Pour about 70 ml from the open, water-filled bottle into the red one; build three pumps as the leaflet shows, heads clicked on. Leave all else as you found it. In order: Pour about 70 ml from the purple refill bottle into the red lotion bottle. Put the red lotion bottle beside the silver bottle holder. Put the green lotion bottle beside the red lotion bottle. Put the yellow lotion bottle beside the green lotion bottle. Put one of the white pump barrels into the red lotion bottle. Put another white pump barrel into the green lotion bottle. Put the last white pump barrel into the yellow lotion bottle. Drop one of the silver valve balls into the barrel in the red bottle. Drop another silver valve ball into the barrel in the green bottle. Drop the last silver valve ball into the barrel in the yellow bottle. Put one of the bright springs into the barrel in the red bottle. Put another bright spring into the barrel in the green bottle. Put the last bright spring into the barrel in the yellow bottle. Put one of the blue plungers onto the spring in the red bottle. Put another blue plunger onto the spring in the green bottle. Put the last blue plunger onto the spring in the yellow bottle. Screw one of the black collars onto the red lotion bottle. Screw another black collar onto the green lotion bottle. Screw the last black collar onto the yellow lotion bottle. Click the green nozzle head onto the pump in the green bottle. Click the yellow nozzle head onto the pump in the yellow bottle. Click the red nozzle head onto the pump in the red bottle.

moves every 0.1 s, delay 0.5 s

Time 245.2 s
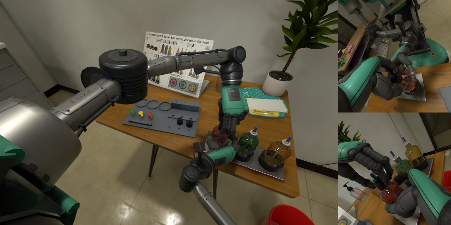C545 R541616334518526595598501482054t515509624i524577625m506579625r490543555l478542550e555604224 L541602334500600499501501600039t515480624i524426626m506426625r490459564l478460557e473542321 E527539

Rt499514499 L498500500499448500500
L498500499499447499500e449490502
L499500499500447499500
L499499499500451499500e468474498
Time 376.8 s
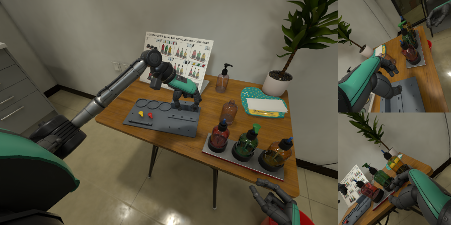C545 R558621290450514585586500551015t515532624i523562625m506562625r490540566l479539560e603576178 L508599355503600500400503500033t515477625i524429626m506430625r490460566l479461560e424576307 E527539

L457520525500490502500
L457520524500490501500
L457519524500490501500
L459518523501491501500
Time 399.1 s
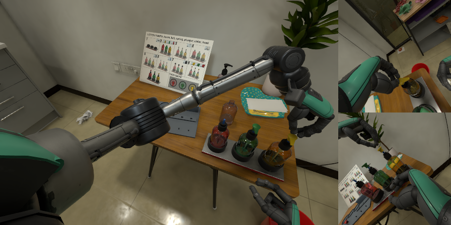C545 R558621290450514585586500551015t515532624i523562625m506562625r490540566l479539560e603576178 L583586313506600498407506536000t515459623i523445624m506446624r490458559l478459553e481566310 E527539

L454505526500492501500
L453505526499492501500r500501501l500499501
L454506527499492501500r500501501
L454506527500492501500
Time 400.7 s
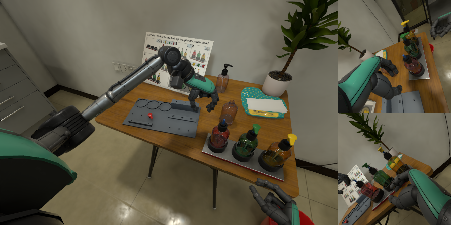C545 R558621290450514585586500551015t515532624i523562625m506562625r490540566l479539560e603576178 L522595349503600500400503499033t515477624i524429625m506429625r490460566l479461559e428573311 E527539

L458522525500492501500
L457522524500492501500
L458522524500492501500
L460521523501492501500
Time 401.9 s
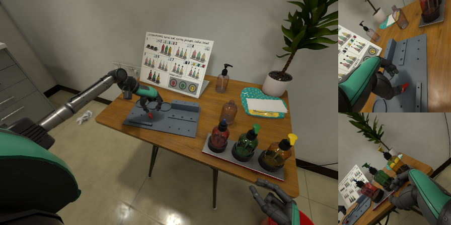C545 R558621290450514585586500551015t515532624i523562625m506562625r490540566l479539560e603576179 L472622379500600500406500467033t515477624i524429625m506429625r490460566l479461559e408571301 E527539

hold
L499508500500497499500
L499517500501494499500e497502496
L500520499
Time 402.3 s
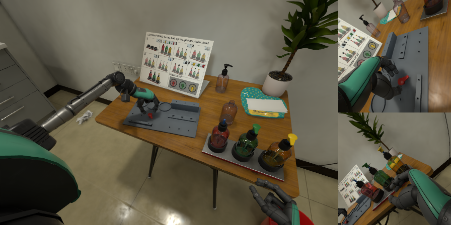C545 R558621290450514585586500551015t515532624i523562625m506562625r490540566l479539560e603576178 L469626381500600500406500465033t515477624i524429625m506429625r490460566l479461559e408572301 E527539

L500515500
L500509500
hold
hold
Lt500496500i500504500m500504500
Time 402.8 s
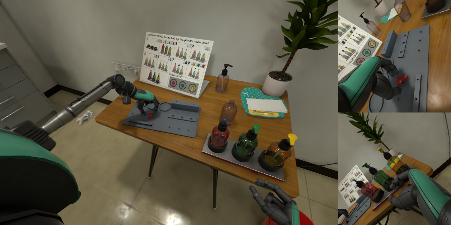C545 R558621290450514585586500551015t515532624i523562625m506562625r490540566l479539560e603576179 L468628381500600500407500463033t515477624i524429625m506429625r490460566l479461559e408573300 E527539

hold
Lt500496500i500504500m500504500
Lt500496500i500504500m500505500
Lt500496500i500504500
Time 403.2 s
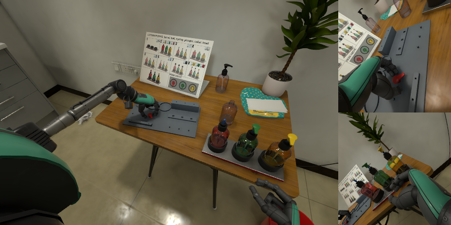C545 R558621290450514585586500551015t515532624i523562625m506562625r490540566l479539560e603576179 L468633381501600501408501460033t515477624i524429625m506429625r490460566l479461559e408574300 E527539

Lt500495500i500504500m500505500
Lt500495500i500504500m500505500
Lt500495500i500504500m500505500
Lt500495500i500505500m500505500
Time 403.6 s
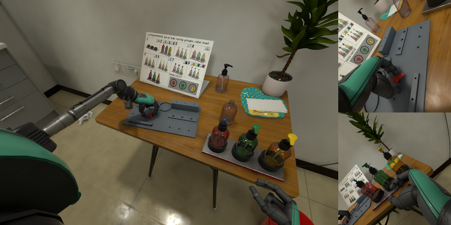C545 R558621290450514585586500551015t515532624i523562625m506562625r490540566l479539560e603576179 L468633381500600501408501460027t515475624i524433625m506433625r490460566l479461559e408574300 E527539

Lt500494500i500505500m500505500
Lt500496500i500505500m500505500
Lt500498499i500499500m500505500
Lt500493498i499502499m500501499
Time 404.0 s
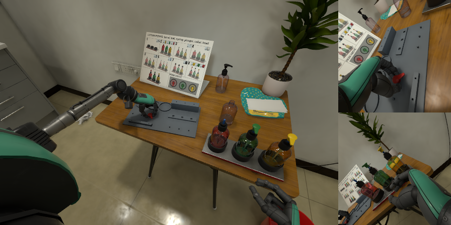C545 R558621290450514585586500551015t515532624i523562625m506562625r490540566l479539560e603576179 L468633381500600501408501460018t515472625i524438625m506439625r490460566l479461559e408574300 E527539

Lt500490497i499504498m500502498r500500498l500500498
Lr500500497
Ll501500497
Lr500500497
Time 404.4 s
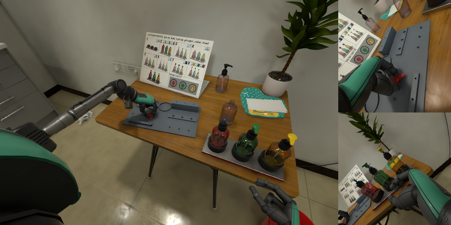C545 R558621290450514585586500551015t515532624i523562625m506562625r490540566l479539560e603576179 L468633381500600501408501460011t515470625i524442626m506445626r490460566l479461559e408574300 E527539

L502495498t501493499r500500497l501499498
L505485496500501500500
L513477492499504499500
L522476487499507499500t501495499r500499499l500499499
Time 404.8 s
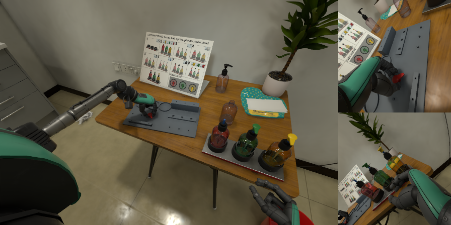C545 R558621290450514585586500551015t515532624i523562625m506562625r490540566l479539560e603576179 L468633381500600501408501460009t515468624i524442625m506445625r490460564l478461558e408574300 E527539

L530477481499510499500i499504499
L536476477499513499500
L540475475499514499500
L541475474499514499500
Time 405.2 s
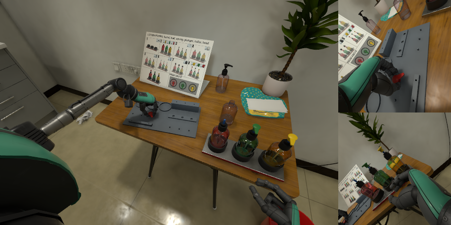C545 R558621290450514585586500551015t515532624i523562625m506562625r490540566l479539560e603576178 L470629379500600501408501462009t515467625i524442625m506445625r490460561l479460555e407573299 E527539

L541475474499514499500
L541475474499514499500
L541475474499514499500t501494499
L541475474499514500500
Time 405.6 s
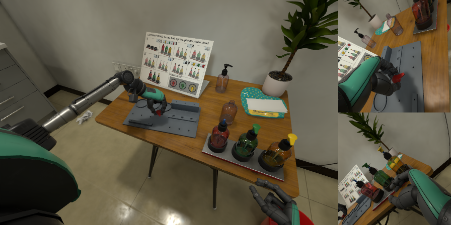C545 R558621290450514585586500551015t515532624i523562625m506562625r490540566l479539560e603576178 L483619371502600499403501476009t515467625i524442625m506445625r490459560l479459554e408572301 E527539

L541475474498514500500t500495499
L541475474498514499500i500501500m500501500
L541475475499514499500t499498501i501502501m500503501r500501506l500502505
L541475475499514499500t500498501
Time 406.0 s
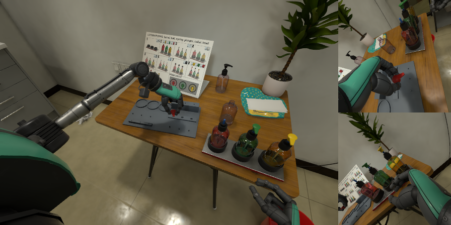C545 R558621290450514585586500551015t515532624i523562625m506562625r490540566l479539560e603576179 L498610362502600498400502494009t515467625i524442625m506445625r490459560l479459554e414573305 E527539

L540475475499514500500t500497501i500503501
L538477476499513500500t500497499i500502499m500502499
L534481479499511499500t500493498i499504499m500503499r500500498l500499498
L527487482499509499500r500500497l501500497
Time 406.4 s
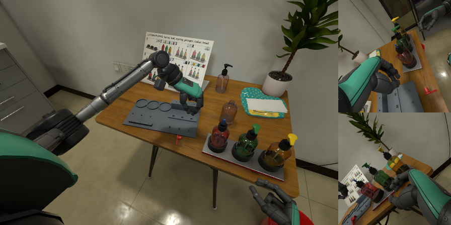C545 R558621290450514585586500551015t515532624i523562625m506562625r490540566l479539560e603576178 L517599349502600496401503516000t515460623i523446624m506447624r490459560l479459554e426573310 E527539

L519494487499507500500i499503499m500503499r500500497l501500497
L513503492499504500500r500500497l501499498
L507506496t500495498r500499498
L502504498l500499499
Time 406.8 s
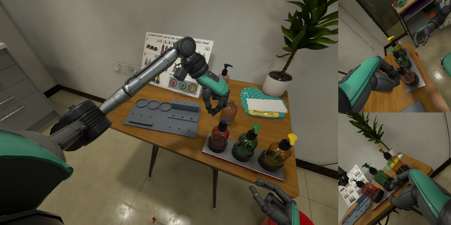C545 R558621290450514585586500551015t515532624i523562625m506562625r490540566l479539560e603576178 L533589339501600495406503535000t515459625i524449625m506449625r490460566l478461559e441571315 E527539

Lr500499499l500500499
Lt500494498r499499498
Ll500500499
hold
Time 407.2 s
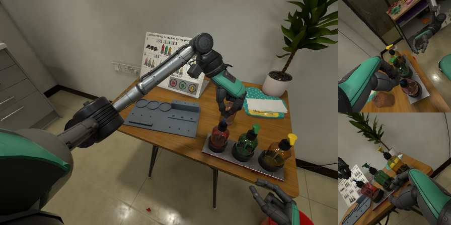C545 R558621290450514585586500551015t515532624i523562625m506562625r490540566l479539560e603576179 L540588334501600493410504543000t515458624i523449625m507450626r490460562l479460556e450570316 E527539

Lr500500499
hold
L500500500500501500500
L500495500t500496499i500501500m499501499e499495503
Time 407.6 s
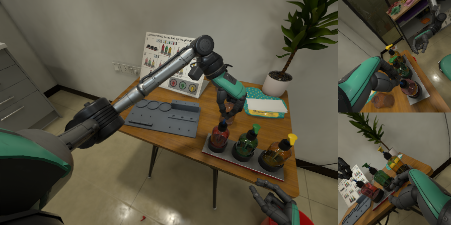C545 R558621290450514585586500551015t515532624i523562625m506562625r490540566l479539560e603576179 L541588334501600493410504543000t515458624i523449625m507450626r490458560l479460554e450571316 E527539

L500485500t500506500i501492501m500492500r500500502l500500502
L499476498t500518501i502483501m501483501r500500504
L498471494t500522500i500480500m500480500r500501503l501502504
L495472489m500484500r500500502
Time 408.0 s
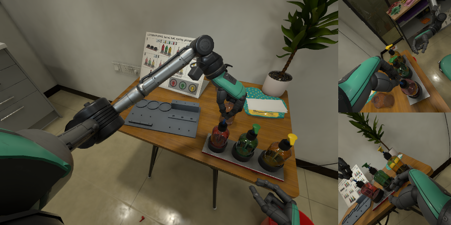C545 R558621290450514585586500551015t515532624i523562625m506562625r490540566l479539560e603576178 L540588334501600493410504543000t515458624i523449625m507450626r490458559l478460554e450571316 E527539

L492476484i499492499r500500502l501501503
L490481481r500500502
L492486484i500498500r500500502
L495491489
